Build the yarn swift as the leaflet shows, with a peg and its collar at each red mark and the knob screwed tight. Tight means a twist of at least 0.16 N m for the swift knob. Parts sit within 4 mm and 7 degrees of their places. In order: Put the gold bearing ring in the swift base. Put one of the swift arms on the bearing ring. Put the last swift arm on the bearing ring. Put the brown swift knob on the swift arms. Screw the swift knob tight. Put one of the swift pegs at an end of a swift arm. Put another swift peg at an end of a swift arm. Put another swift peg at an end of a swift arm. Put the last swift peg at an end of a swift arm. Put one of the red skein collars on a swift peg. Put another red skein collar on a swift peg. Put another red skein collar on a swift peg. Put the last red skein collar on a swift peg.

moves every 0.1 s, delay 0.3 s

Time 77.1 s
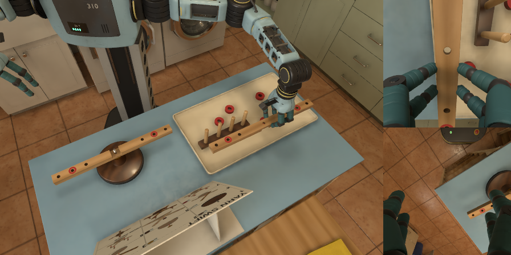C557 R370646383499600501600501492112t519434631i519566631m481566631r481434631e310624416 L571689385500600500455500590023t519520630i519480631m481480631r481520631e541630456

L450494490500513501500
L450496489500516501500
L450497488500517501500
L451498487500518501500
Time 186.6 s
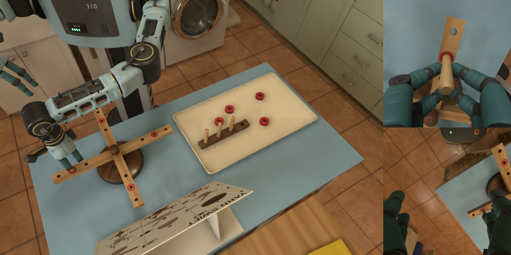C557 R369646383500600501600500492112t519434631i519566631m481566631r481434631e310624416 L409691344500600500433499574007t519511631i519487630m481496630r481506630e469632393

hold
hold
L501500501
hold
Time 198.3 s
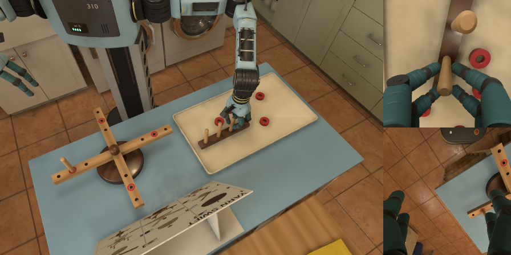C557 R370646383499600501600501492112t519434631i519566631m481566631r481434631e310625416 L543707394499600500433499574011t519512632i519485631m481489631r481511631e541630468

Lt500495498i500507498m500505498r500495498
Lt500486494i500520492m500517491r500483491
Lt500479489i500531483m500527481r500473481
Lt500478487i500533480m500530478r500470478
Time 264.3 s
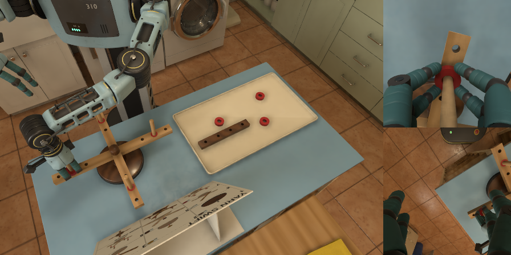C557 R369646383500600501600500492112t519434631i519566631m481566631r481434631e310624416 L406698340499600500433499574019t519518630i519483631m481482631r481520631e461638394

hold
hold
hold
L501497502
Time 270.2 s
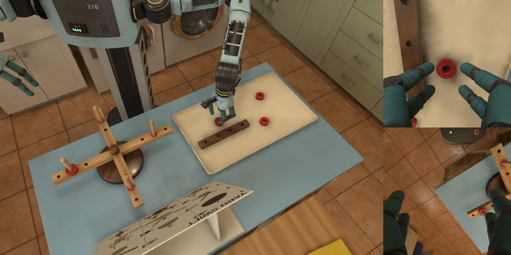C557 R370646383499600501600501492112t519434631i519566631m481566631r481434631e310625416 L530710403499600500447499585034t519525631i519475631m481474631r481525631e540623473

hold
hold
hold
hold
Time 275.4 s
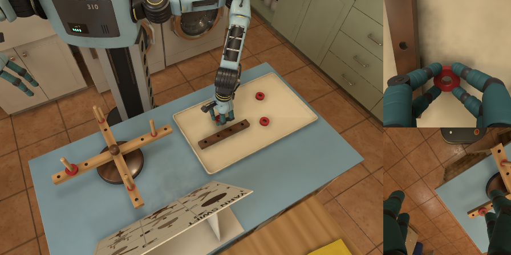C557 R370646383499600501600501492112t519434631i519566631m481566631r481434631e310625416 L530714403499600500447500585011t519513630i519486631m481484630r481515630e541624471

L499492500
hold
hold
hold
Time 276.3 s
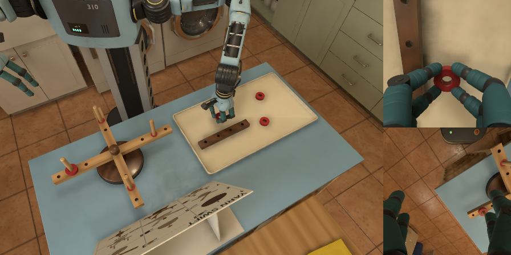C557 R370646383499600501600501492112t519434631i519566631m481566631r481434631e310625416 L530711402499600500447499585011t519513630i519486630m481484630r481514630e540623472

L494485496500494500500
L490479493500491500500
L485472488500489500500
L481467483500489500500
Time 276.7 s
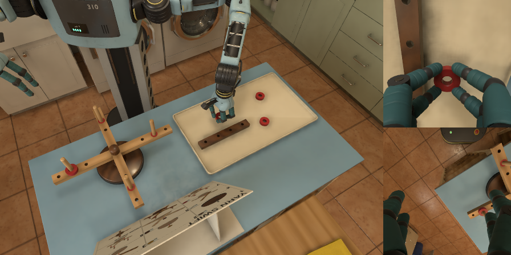C557 R370646383499600501600501492112t519434631i519566631m481566631r481434631e310625416 L530709402499600500445499584011t519513630i519486630m481484630r481515630e540623472

L476465478500491500500
L472464473500494500500
L469465470
L467466467500498500500
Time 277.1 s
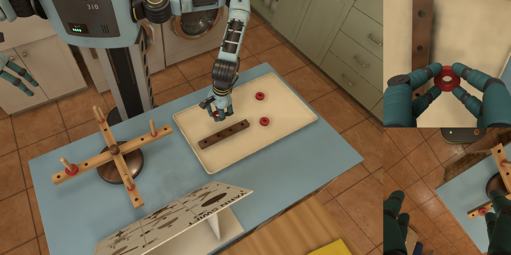C557 R370646383499600501600501492112t519434631i519566631m481566631r481434631e310625416 L525701398499600500436499577011t519513630i519486630m481484630r481515630e541624470

L466465466
L465465465
L464464465e494510449
L463466466e491507448
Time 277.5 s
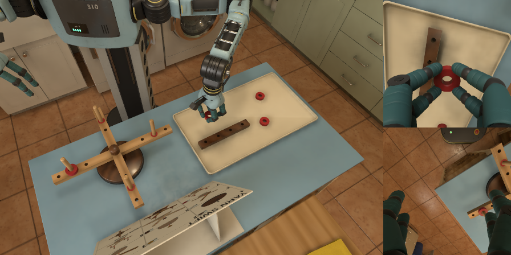C557 R370646383499600501600501492112t519434631i519566631m481566631r481434631e310625416 L517691389499600500433499574011t519513630i519486630m481484630r481515630e541627462

L462469465e487504446
L461473464e482504445
L460478462e478503445
L459484460e474502446
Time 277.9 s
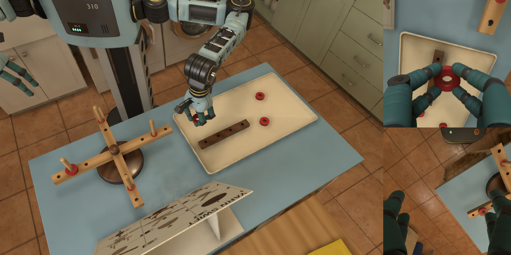C557 R370646383499600501600501492112t519434631i519566631m481566631r481434631e310624416 L506680378499600500433499574011t519513630i519486630m481484630r481515630e540630446

L458490459
L456494458
L455497458
L455498458
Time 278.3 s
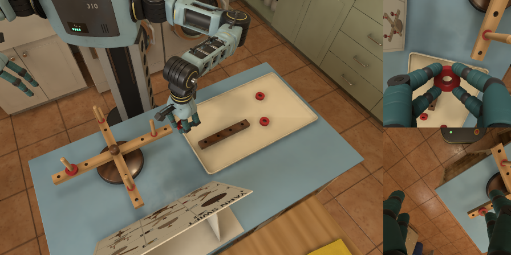C557 R370646383499600501600501492112t519434631i519566631m481566631r481434631e310624416 L494673366499600501433499574011t519513630i519486630m481484630r481515630e534631429

L457499457
L458499457
L459500458
L461501460
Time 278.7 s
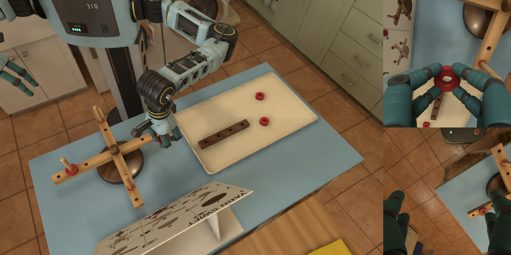C557 R370646383499600501600501492112t519434631i519566631m481566631r481434631e310624416 L478671350499600501433498574011t519513630i519486630m481484630r481515630e518632410

L463502464
L466504468
L472506475
L479508481
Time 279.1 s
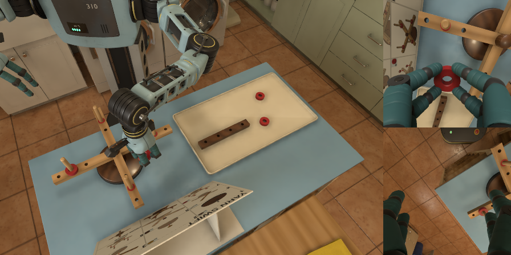C557 R369646383499600501600501492112t519434631i519566631m481566631r481434631e310624416 L467671338499600502433498574011t519513630i519486630m481485630r481515630e506631401

L486509488
L492509493
L497507497
L499505499
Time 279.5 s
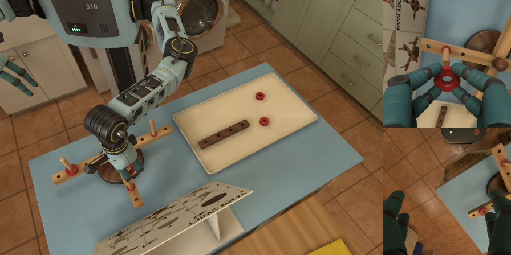C557 R369646383499600501600501492112t519434631i519566631m481566631r481434631e310624416 L457673329499600501433499574011t519513630i519486630m481485630r481515630e492630395

L500503501
hold
hold
hold
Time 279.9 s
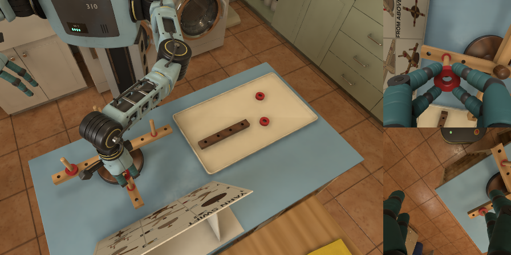C557 R369646383500600501600501492112t519434631i519566631m481566631r481434631e310624416 L454675326499600500433499574011t519513630i519486630m481485630r481515630e489630394

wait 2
L501499502
hold
L501500502t499491497i501518492m501517492r501483493
L501500502
hold
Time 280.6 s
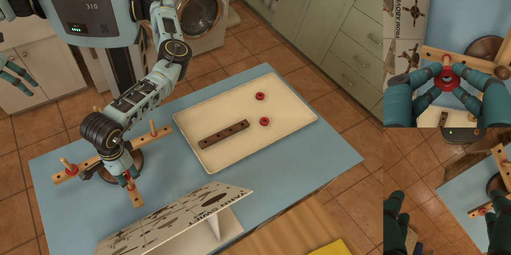C557 R369646383500600501600501492112t519434631i519566631m481566631r481434631e310624416 L455676326499600500433499574011t519513630i519486630m481485630r481515630e490631394

hold
Li501517492m501516493r501482492
hold
hold
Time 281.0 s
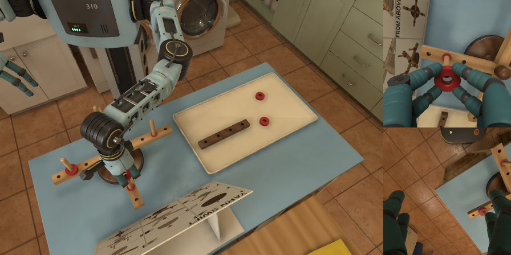C557 R369646383500600501600501492112t519434631i519566631m481566631r481434631e310624416 L455676327499600500433499574011t519514630i519486630m481485630r481515630e490631395

hold
L501501501
L501503501
L501504501
L500504501i501517492m501516493r501482492
L500504502i501517492m501516493r501482492
L500505502i501517492m501516493r501482492
L501505502i501517492m501516493r501482492
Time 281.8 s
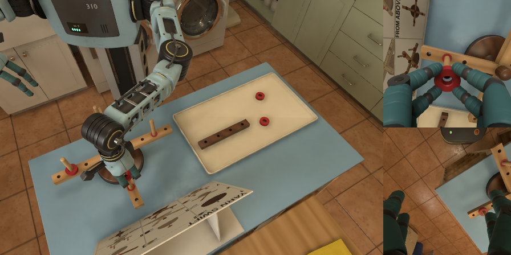C557 R369646383500600501600501492112t519434631i519566631m481566631r481434631e310624416 L455677326499600500433499574011t519514630i519486630m481485630r481515630e490631395

L500505501i501517492m501516493r501482492
L500504501i501517492m501516493r501482492
L500504501i501517492m501516493r501482492
L500504502i501517492m501516493r501482492
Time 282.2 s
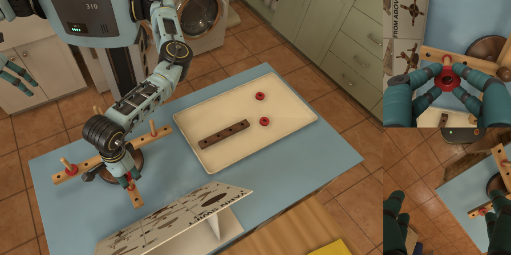C557 R369646383500600501600501492112t519434631i519566631m481566631r481434631e310624416 L455678327499600500433499574011t519514630i519486630m481485630r481515630e490632395

L500503502i501517492m501516493r501482492
L500502502i501517493m501516493r501482492
Li501517493m501516493r501482492
Li501517493m501516493r501482492
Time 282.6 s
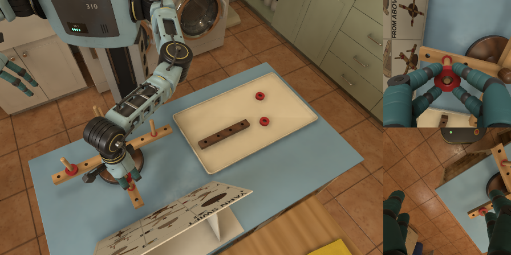C557 R369646383500600501600501492112t519434631i519566631m481566631r481434631e310624416 L455680326499600500433499574011t519514630i519486630m481485630r481515630e490633395

Li501517492m501516493r501482492
Li501517492m501516493r501482492
Li501517492m501516493r501482492
Li501517492m501516493r501482492
L501501501i501517492m501516493r501482492
L501503501i501517493m501516493r501482492
L501506502i501517493m501516493r501482492e499499499
L501511502i501517493m501516493r501482492
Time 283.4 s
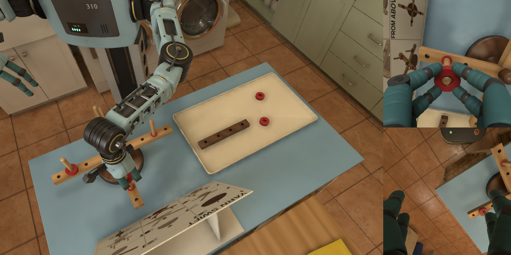C557 R369646383500600501600501492112t519434631i519566631m481566631r481434631e310624416 L455681326499600500433499574011t519514630i519486630m481485630r481515630e490633395

L501514502i501517492m501516493r501482492
L501517501i502517492m501516493r501482492
L501519501i502517492m502516493r502482492
L501520501i502517492m502516493r502482492
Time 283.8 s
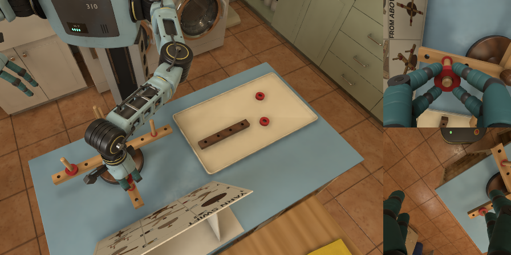C557 R369646383500600501600501492112t519434631i519566631m481566631r481434631e310624416 L455683327499600500433499574011t519514630i519486630m481485630r481515630e491634395

L501520501i502517493m502516493r502482492
L501520501i502517493m502516493r502482492
L501519502i502517493m502516493r502482492
L500516502i502517492m502516493r502482492
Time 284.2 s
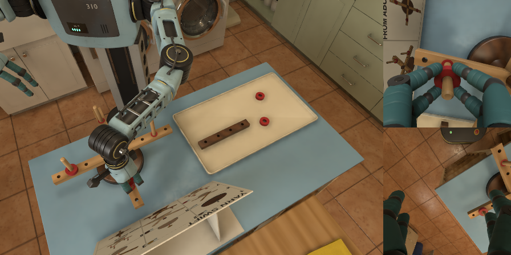C557 R369646383500600501600501492112t519434631i519566631m481566631r481434631e310624416 L455689326499600500433499574011t519514630i519486630m481485630r481515630e491636395

L500513502i502517492m502516493r502482492
L500510501i502517492m502516493r502482492
L500507501i502517493m502516493r502482492
L500505501i502517493m502516493r502482492
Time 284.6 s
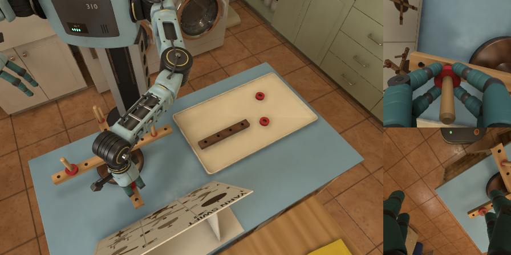C557 R369646383500600501600501492112t519434631i519566631m481566631r481434631e310624416 L455695326499600500433499574011t519514630i519486630m481485630r481515630e490639395

Li502517493m502516493r502482492
Li502517493m502516493r502482492
Li502517492m502516493r502482492
Li502517492m502516493r502482492
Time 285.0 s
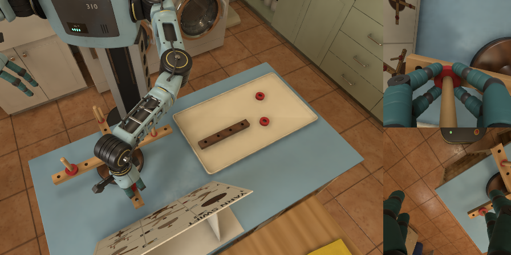C557 R369646383500600501600501492112t519434631i519566631m481566631r481434631e310624416 L455698326499600500433499574011t519514630i519486630m481485630r481515630e490640395

Li502517492m502516493r502482492
Li502517493m502516493r502482492
Li502517493m502516493r502482492
Lt499495498i501509497m501508497r501491496
Lt500501500i500500499m500501500r500501500
Lt500502500i500498500m500498500r500502500
Lt500504500i500496500m500496500r500504500
Lt500509500i500491500m500491500r500508500
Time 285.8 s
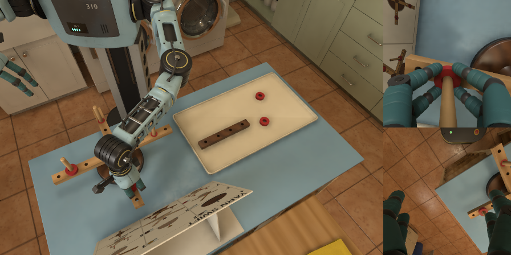C557 R369646383500600501600501492112t519434631i519566631m481566631r481434631e310624416 L455698326499600500433499574012t519514630i519486631m481485630r481516630e490640395

Lt499510500i500490500m500490500r500509500
Li500492500m500493501r500506500
Lt499503500i500497500m500498500r500502500
Lm500500501
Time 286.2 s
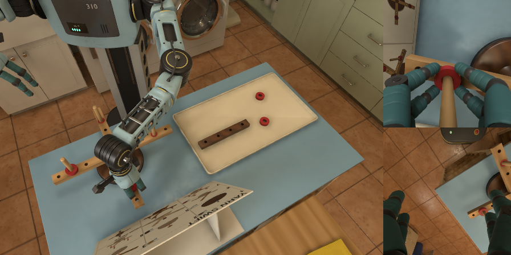C557 R369646383500600501600501492112t519434631i519566631m481566631r481434631e310624416 L455698326499600500433499574024t519521631i519480631m481479630r481522631e490640395

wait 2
L500497501
L500494501
L500486501
L500479501
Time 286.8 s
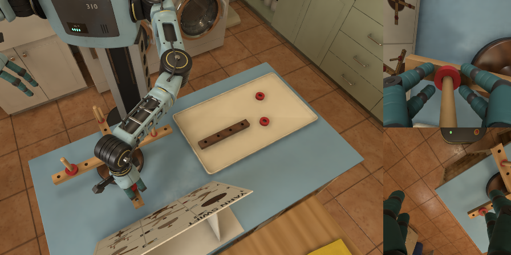C557 R369646383500600501600501492112t519434631i519566631m481566631r481434631e310624416 L455698326499600500433499574035t518526631i519475631m481475631r481525631e490640395

L500469501
L500461501
L500455501
L500454501
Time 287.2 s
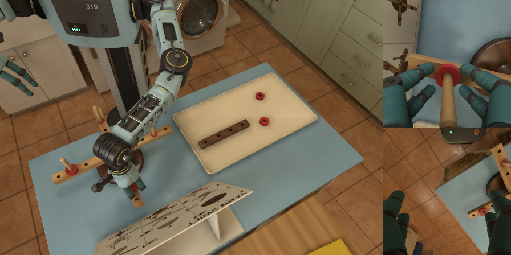C557 R369646383500600501600501492112t519434631i519566631m481566631r481434631e310624416 L455694326499600500433499574035t518526631i519475631m481475631r481525631e490638395

L500460502e494480497
L500469502e495483498
L500480502
hold
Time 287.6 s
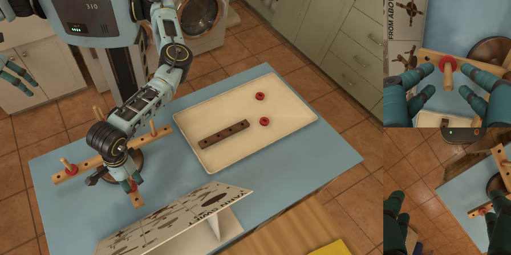C557 R369646383500600501600501492112t519434631i519566631m481566631r481434631e310624416 L455682326499600500433499574035t518526631i519475631m481475631r481525631e490633395

hold
hold
hold
L505498505
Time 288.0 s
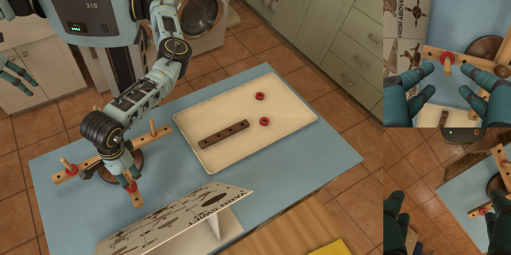C557 R369646383500600501600501492112t519434631i519566631m481566631r481434631e310624416 L455674326499600500433499574035t518526631i519475631m481475631r481525631e489629394

L510496509
L519494515
L528493520
L537493526
L544494530
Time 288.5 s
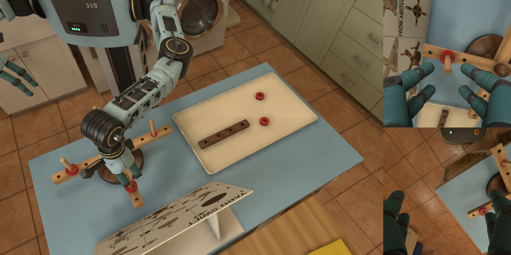C557 R369646383500600501600500492112t519434631i519566631m481566631r481434631e310624417 L456673327499600500433499574035t518526631i519475631m481475631r481525631e491629395

L549497534
L552499536e549503532
L553500535e546501535
L552500534
